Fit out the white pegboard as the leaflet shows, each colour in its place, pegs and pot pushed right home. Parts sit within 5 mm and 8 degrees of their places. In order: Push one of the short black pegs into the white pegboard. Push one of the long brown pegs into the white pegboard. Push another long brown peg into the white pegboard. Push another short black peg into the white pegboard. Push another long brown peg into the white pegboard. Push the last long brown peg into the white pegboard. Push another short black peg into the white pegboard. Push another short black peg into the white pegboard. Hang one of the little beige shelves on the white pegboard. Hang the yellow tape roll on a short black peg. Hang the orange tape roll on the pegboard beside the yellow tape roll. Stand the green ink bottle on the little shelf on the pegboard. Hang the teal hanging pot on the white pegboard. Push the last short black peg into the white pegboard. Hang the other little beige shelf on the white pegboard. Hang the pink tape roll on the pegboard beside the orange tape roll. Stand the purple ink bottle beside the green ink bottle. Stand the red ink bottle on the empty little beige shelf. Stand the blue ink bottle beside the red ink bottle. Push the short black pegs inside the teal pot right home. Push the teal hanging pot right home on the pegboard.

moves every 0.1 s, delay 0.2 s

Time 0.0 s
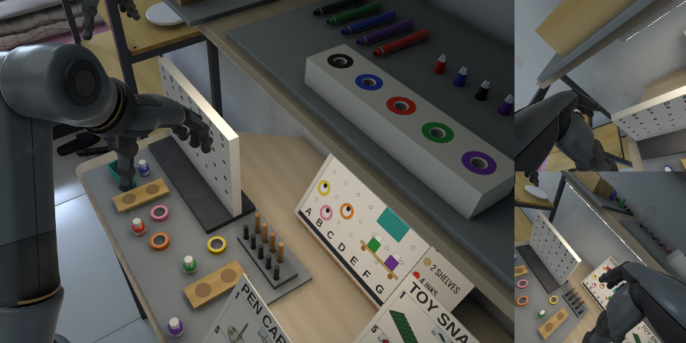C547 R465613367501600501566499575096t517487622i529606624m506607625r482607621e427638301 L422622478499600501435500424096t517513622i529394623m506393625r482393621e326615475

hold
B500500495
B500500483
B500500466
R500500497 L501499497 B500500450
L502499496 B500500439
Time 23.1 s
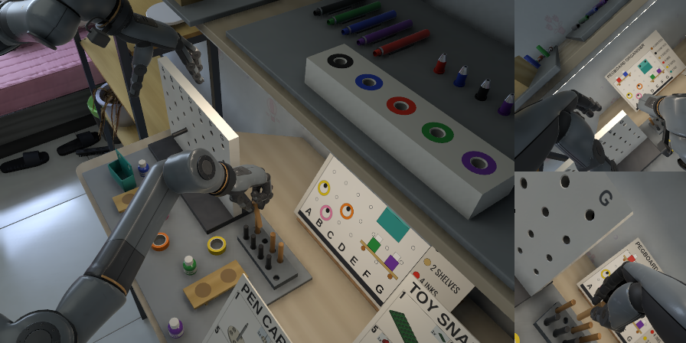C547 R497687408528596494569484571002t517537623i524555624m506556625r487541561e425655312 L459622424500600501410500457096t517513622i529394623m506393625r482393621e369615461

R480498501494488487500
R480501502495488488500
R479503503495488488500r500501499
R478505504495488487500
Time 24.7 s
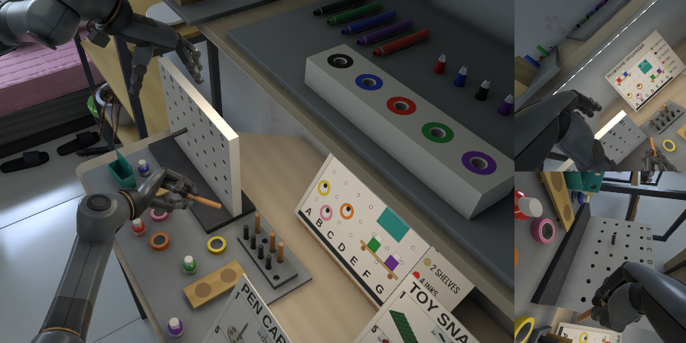C547 R460695419588545515488489599001t517537623i524555624m506556625r486542557e416666299 L458622424500600501410500457096t517513622i529394623m506393625r482393621e369615461

R482511513495488487500
R484511513495488487500
R485512513495488487500e500503506
R488511514495488487500
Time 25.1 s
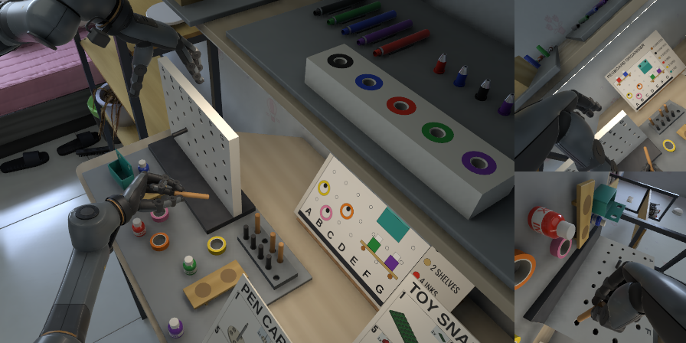C547 R452700425591529529470501595001t517537623i524555624m506556625r486542557e415670301 L458622424500600501410500457096t517513622i529394623m506393625r482393621e369615461

R491510515495488487500
R493508514495488487500
R494507513495488487500
R498506513495489488500
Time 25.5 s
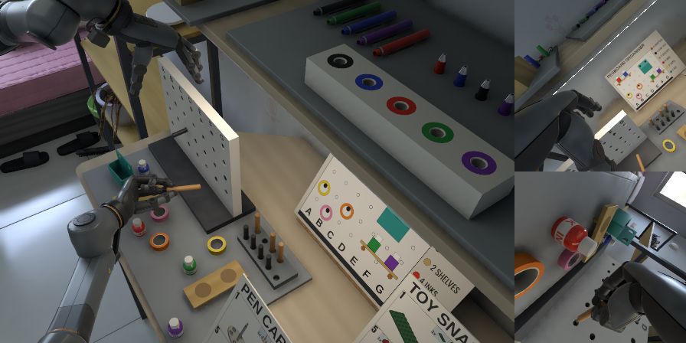C547 R447704432589514543455516588001t517537623i524555624m506556625r486542557e415671305 L458622424500600501410500457096t517513622i529394623m506393625r482393621e369615461

R502505514495490490500
R506503513497493493500
R509502511498496496500
R506501506499498498500
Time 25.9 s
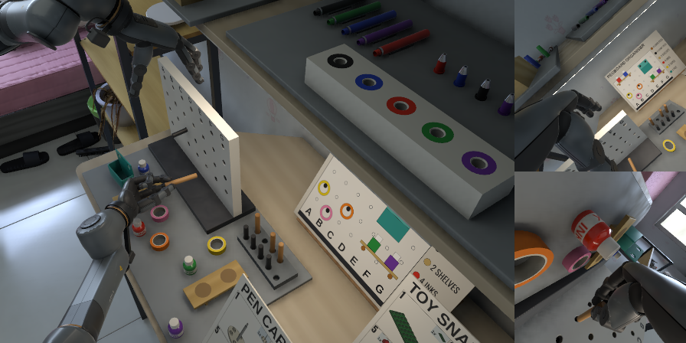C547 R446707438583502556446531578001t517537623i524555624m506556625r486542557e416673309 L458622424500600501410500457096t517513622i529394623m506393625r482393621e369615461

hold
R500499500
R500499500
hold
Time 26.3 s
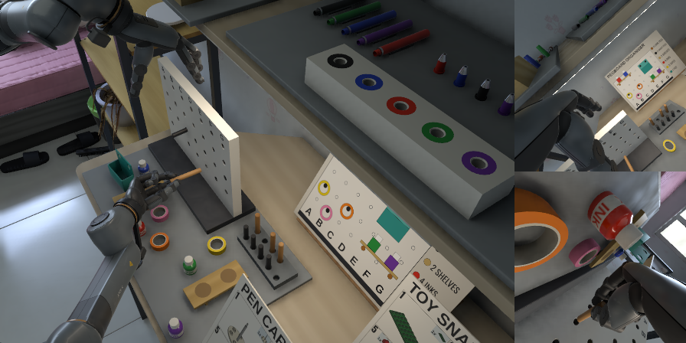C547 R448707440581501558445533576001t517537623i524555624m506556625r486542557e416673310 L459622424500600501410500457096t517513622i529394623m506393625r482393621e369615461

hold
hold
R499499501
hold
hold
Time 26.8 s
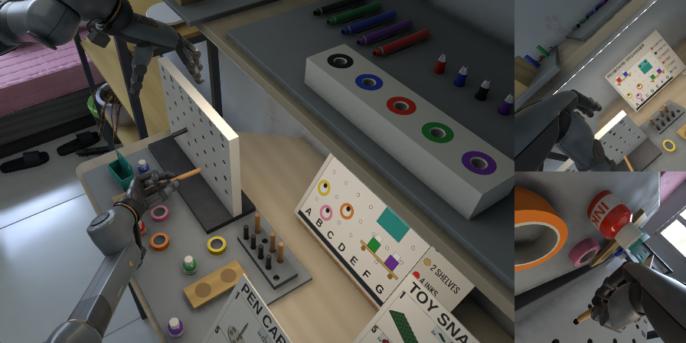C547 R448707441581501558445533576001t517537623i524555624m506556625r486542557e416673310 L459622424500600501410500457096t517513622i529394623m506393625r482393621e369615461

hold
R503500502500498500500
R507501503500497500500
R509501503500498500500
R507501503500498500500e492512502
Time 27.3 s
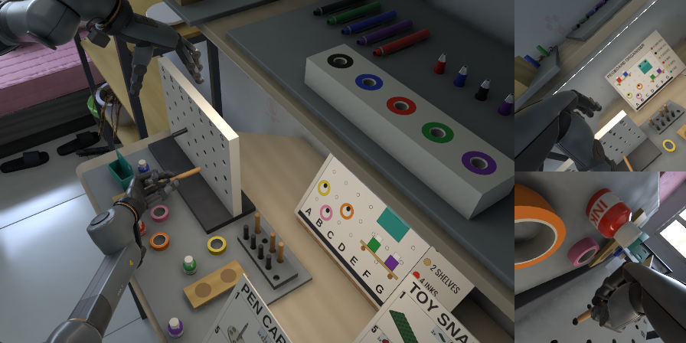C547 R449707441580501560443533575001t517537623i524555624m506556625r486542557e415675311 L458622424500600501410500457096t517513622i529394623m506393625r482393621e369615461

R505501503e493510502
R506500502e496507503
R506499504e496507504
R507499504e495507505
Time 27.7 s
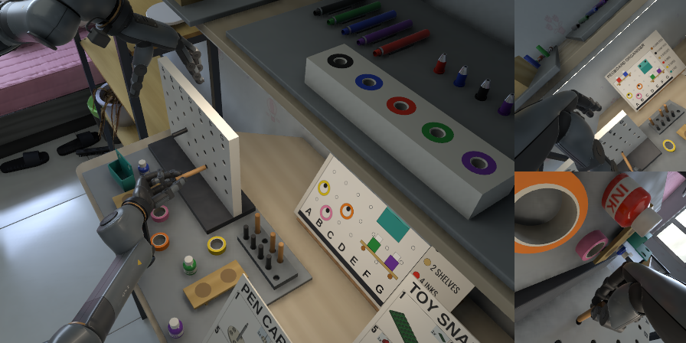C547 R452707443579501562442533574001t517537623i524555624m506556624r486542557e412679312 L459622424500600501410500457096t517513622i529394623m506393625r482393621e369615461

Re496505504
Re498502503
Re500501503
Re501500503
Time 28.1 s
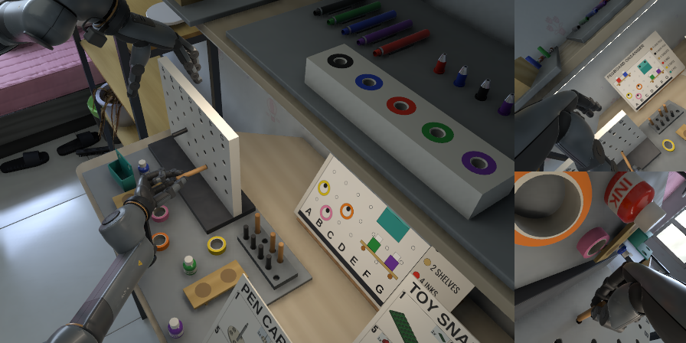C547 R452707443579501562441533574001t517538623i524555624m506555624r486542557e410681312 L458622424500600501410501457096t517513622i529394623m506393625r482393621e369615461

Re501500503
Re500500503
Re501500503
R504499502e503497501
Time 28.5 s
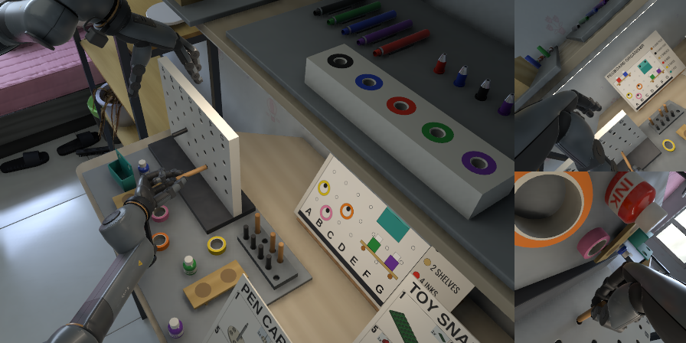C547 R452707443579501562441533574001t517538623i524555624m506555624r486542557e410681312 L458622424500600501410500457096t517513622i529394623m506393625r482393621e369615461

R501499500t501512496m500492496r500501500e506493499
R498499499e506491498
R496500498e505492497
R494500496e504494496
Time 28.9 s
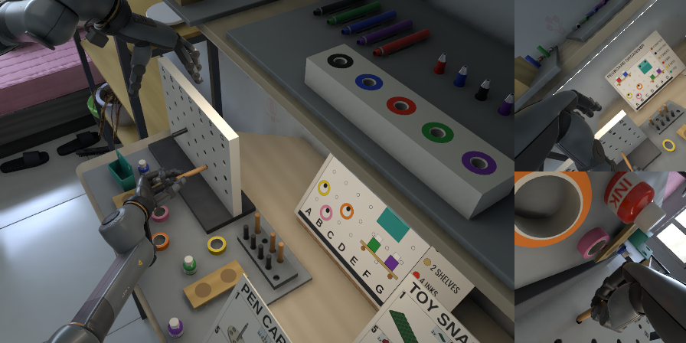C547 R452707443579501562442533574001t517537623i524555624m506555624r486543557e412679312 L458622424500600501410500457096t517513622i529394623m506393625r482393621e369615461

R494500495e503495496
Re502497498
hold
hold
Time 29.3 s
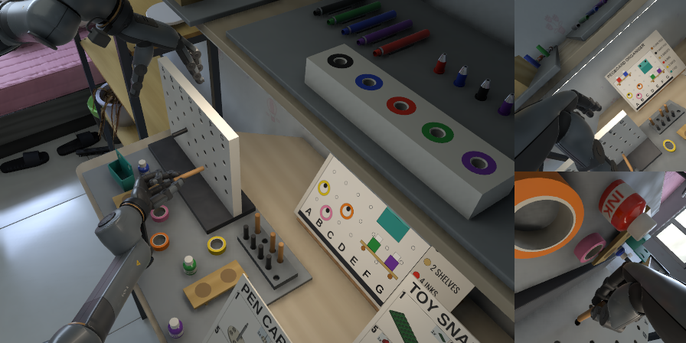C547 R450707441579501562442533574001t517537623i524555624m506555624r486543557e413677310 L458622424500600501410500457096t517513622i529394623m506393625r482393621e369615461

hold
R502499502501500499500
R505498503
R507499503500501499500
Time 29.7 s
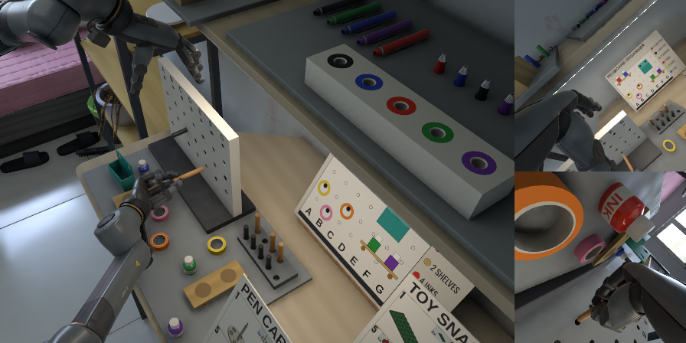C547 R450707441579501561442533574001t517537623i524555624m506555624r486543557e414677310 L459622424500600501410500457096t517513622i529394623m506393625r482393621e369615461

R507499504
R507500505
R506501504
R503500502
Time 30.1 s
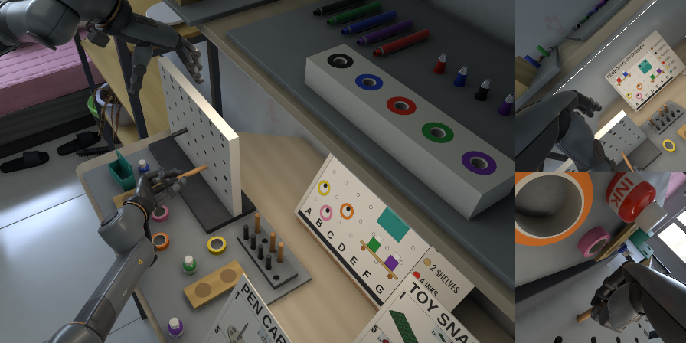C547 R453707443579499561443534575001t517537623i524555624m506555624r486543557e412680313 L459622424500600501410500457096t517513622i529394623m506393625r482393621e369615461

R501500500
hold
hold
R503499503
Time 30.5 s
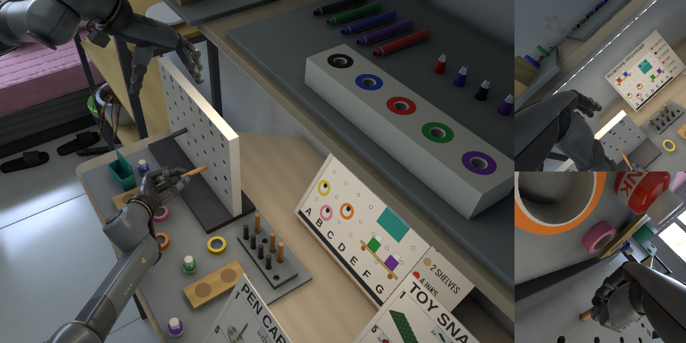C547 R455707444579499561443534575001t517537623i524555624m506555624r486543557e410682313 L458622424500600501410500457096t517513622i529394623m506393625r482393621e369615461

R506500504
R506501504e479523509
R505501503e483518508
Re493507504
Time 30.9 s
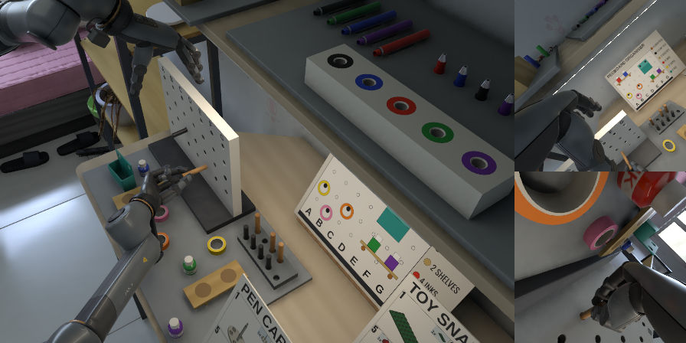C547 R456707445579499561443534575001t517537623i524555624m506555624r486543557e408684315 L459622424500600501410500457096t517513622i529394623m506393625r482393621e369615461

Re499501502
R504500502e500500501
Re501500501
Re501499501
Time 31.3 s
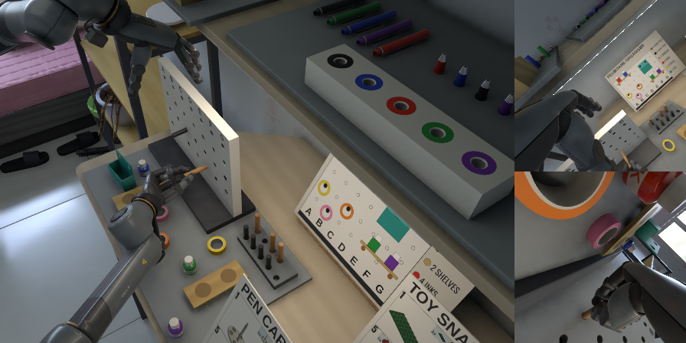C547 R457707445579499561443534575001t517537623i524554624m506555624r486543557e404689317 L458622424500600501410500457096t517513622i529394623m506393625r482393621e369615461

Re501499501
Re500499501
Re500500501
Rt500509497i500495498m500494497e500500501
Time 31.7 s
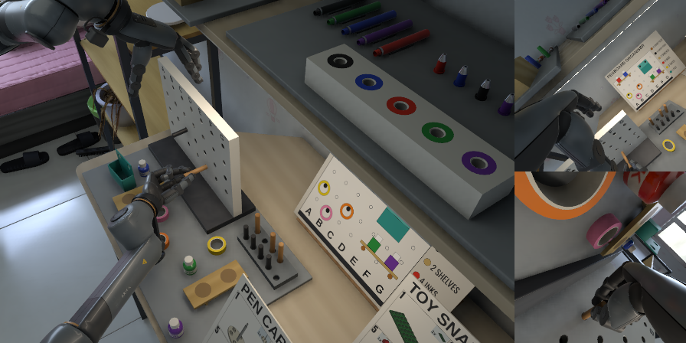C547 R457707445579499561443534575001t517537623i524554624m506555624r486543557e404689317 L458622424500600501410500457096t517513622i529394623m506393625r482393621e369615461

Rt500503499i500498499m500498499e501499501
R503499501t500499500i500501500m500501500e501499501
Rt500499500i500502500e501499501
Rt500498500i500502500m500502500e501500501
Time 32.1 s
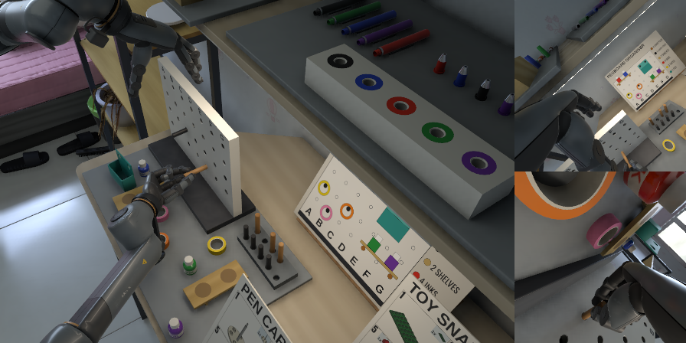C547 R457707445579499561443534575002t517536623i524554624m506556624r486543557e404689317 L458622424500600501410500457096t517513622i529394623m506393625r482393621e369615461

Rt500498500i500502500m500502500e501500501
Rt500495500i501508500m500506500r500499501e500499500
Rt500490500i501512500m500511500r500499505e500499500
R499500500t500492500e500500500
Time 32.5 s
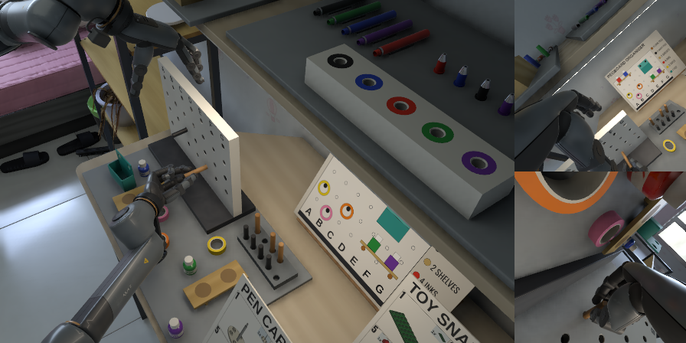C547 R458707446579499561443534575008t517534623i524557624m506558624r486543557e404689317 L459622425500600501410500457096t517513622i529394623m506393625r482393621e369615461

Rr500499505e500500500
Rr500499505e500500500
Re500500500
R498500499r500499503e502498498
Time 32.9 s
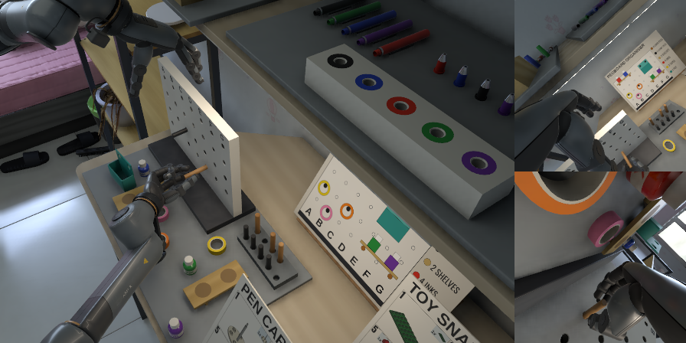C547 R457707446579499561443534575027t517525623i525568624m506569624r487542562e404689317 L458622424500600501410500457096t517513622i529394623m506393625r482393621e369615461

R490499496r500499502e513486490
R483499491501500500500e529466482
R484500485501501502500e530461481
R490501480501505505500e518472483
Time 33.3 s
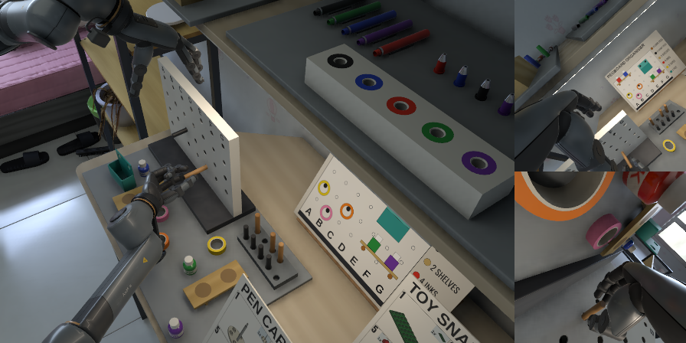C547 R455706445579498561443533575027t517525623i526569624m506569624r487540566e410682313 L458622424500600501410500457096t517513622i529394623m506393625r482393621e369615461

R494498482503508509500e507484486
R500497483504510511500e503490489
R504497483505511513500
R506497482505512513500
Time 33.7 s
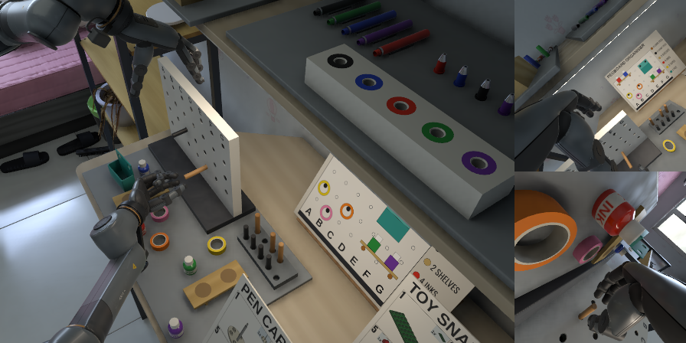C547 R451706437584505554447525581027t517525623i526569624m506569624r487540567e415673307 L459622424500600501410500457096t517513622i529394623m506393625r482393621e369615461

R508496482505512513500
R511496483505512514500
R513496483505513514500
R515496483505513513500
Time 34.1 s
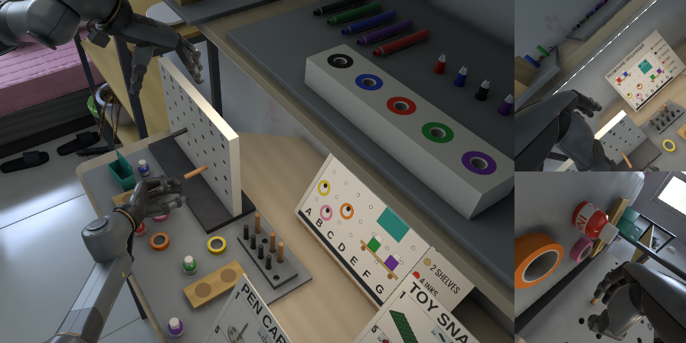C547 R454705428590519540458509590027t517525623i526569624m506569624r487540567e415671302 L459622424500600501410500457096t517513622i529394623m506393625r482393621e369615461

R516496483505512513500
R517495483505512513500
R519495483505513513500e503491494
R520496485505513514500
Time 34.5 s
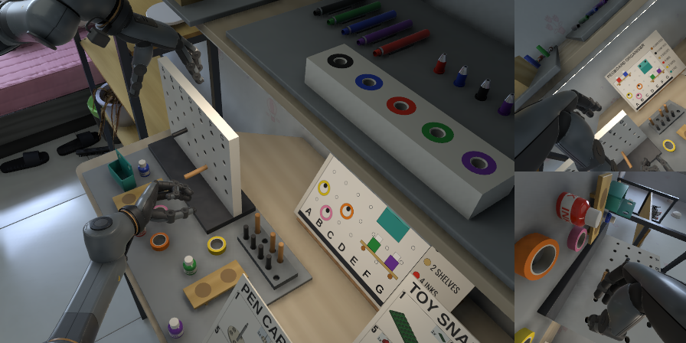C547 R461704420590536525476494597027t517525623i526569624m506569624r487540567e414669298 L458622424500600501410500457096t517513622i529394623m506393625r482393621e369615461

R521495487505512514500
R520494489505512514500
R520494490505512513500
R520495491505512513500
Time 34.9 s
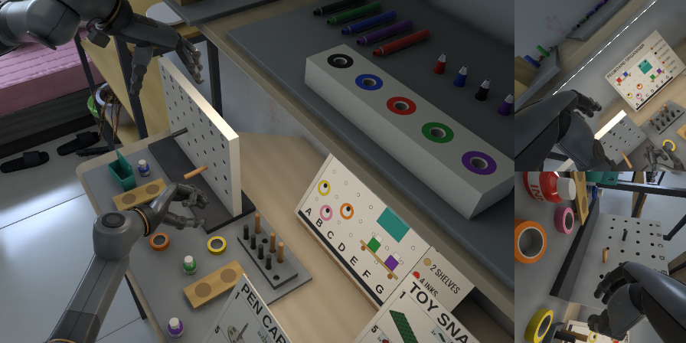C547 R469703414585551513494485599027t517525623i526569624m506569624r487540567e416666297 L458622424500600501410500457096t517513622i529394623m506393625r482393621e369615461

R520496492505512513500
R520496494505513514500
R519495497505512514500
R519496499505512513500
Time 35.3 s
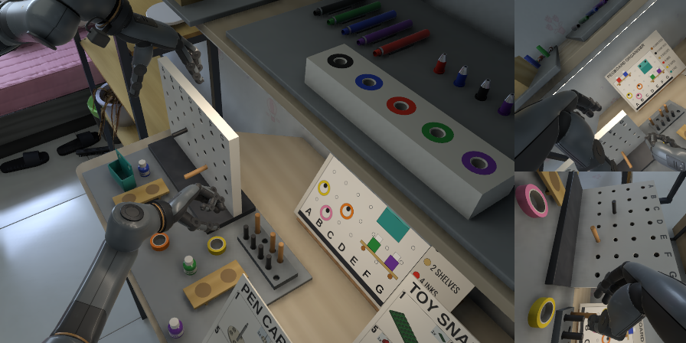C547 R477702409575567503516478596027t517525623i526569624m506569624r487540567e417663298 L458622424500600501410500457096t517513622i529394623m506393625r482393621e369615461

R519496500505512513500
R518496502505512514500
R517496503505512514500
R515497504505512513500
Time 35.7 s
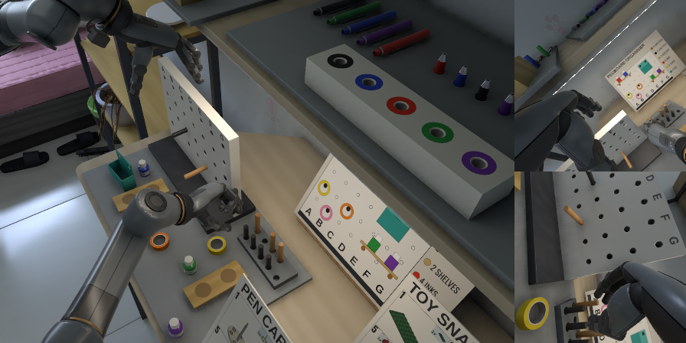C547 R486700408557582496541476588027t517525623i526569624m506569624r487540567e421661305 L458622424500600501410500457096t517513622i529394623m506393625r482393621e369615461

R514497504504512513500
R513497506505512513500e506493519
R513498507505513513500
R513499507505512514500
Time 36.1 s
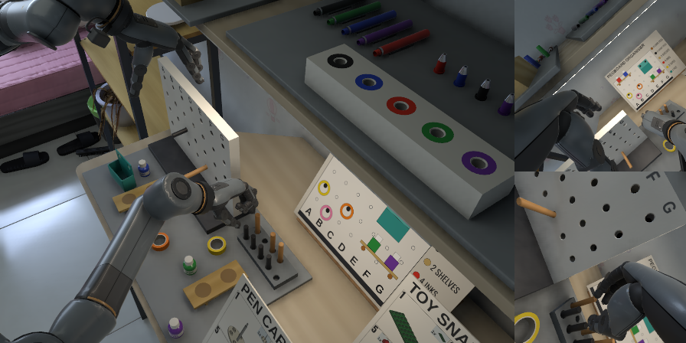C547 R493700410537593494561481577027t517525623i526569624m506569624r487540567e423658312 L458622424500600501410500457096t517513622i529394623m506393625r482393621e369615461

R511500507505512514500
R510500507505512513500
R508502506505511512500
R506503506504510510500
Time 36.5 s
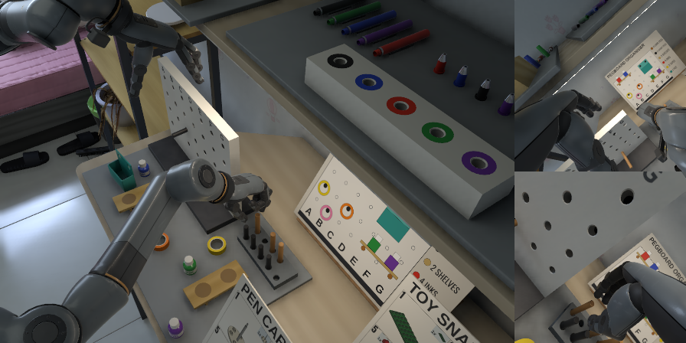C547 R497700413518598496575489565027t517525623i526569624m506569624r487540567e425657320 L458622424500600501410500457096t517513622i529394623m506393625r482393621e369615461

R504508504502507507500
R503512503501504504500
R501516502
R500516501
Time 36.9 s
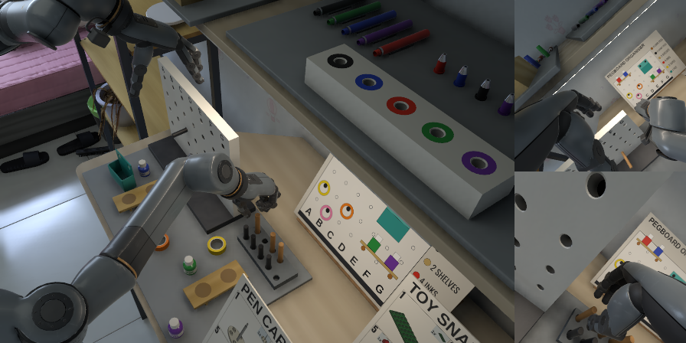C547 R499703415502600500585498552027t517525623i526569624m506569624r487540567e425657329 L458622424500600501410500457096t517513622i529394623m506393625r482393621e369615461

R500511500
R500503499
hold
hold
